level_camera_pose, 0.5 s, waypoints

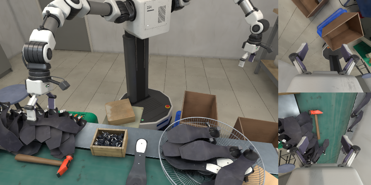R -359 439 465, -10 93 -34, -14 -36 -92, 96. L 627 511 948, 0 100 0, -81 0 -58, 96. Camera 716, -1 60 80, 100 2 0
R410610366490593466486464408096 L657628487500600500419500442096

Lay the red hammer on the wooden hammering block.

R410622366 L657640487500600500419500442096
